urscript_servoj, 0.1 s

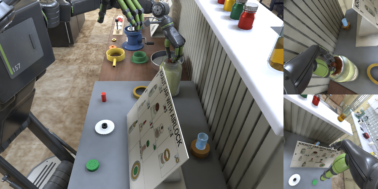R joints 125 6 -79 88 -93 101 -98, 422 66 1298, 0 0 -100, 100 0 0, 96, tips 15 -12 123, 21 106 124, 4 106 125, -13 107 122, -28 104 102. L joints 76 74 -78 85 100 -54 -24, 523 420 1000, 0 0 -100, -86 50 0, 10, tips 14 -32 124, 23 -59 126, 6 -56 125, -10 -43 56, -22 -42 51. Torso joints 472. Base. Camera 666 -490 1540, -23 73 -64, 95 31 0
servoj([2.1789, 0.1086, -1.3745, 1.5439, -1.6152, 1.7614, -1.7142]) # right
rq_move(0) # right
set_thumb([0.015, -0.012, 0.123]) # right
set_index([0.021, 0.106, 0.124]) # right
set_middle([0.004, 0.106, 0.125]) # right
set_ring([-0.013, 0.107, 0.122]) # right
set_little([-0.028, 0.104, 0.102]) # right
servoj([1.3214, 1.2851, -1.3529, 1.4818, 1.7507, -0.9378, -0.4233]) # left
rq_move(227) # left
set_thumb([0.014, -0.032, 0.124]) # left
set_index([0.023, -0.059, 0.126]) # left
set_middle([0.006, -0.056, 0.125]) # left
set_ring([-0.010, -0.043, 0.056]) # left
set_little([-0.022, -0.042, 0.051]) # left
set_torso([0.472])
set_base([0.000, 0.000, 0.0000])

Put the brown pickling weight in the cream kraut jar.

servoj([1.3101, 1.2833, -1.3541, 1.4759, 1.7527, -0.9262, -0.4316]) # left
rq_move(255) # left
set_thumb([0.016, -0.052, 0.117]) # left
set_index([0.021, -0.046, 0.121]) # left
set_middle([0.006, -0.049, 0.122]) # left
set_ring([-0.011, -0.043, 0.056]) # left
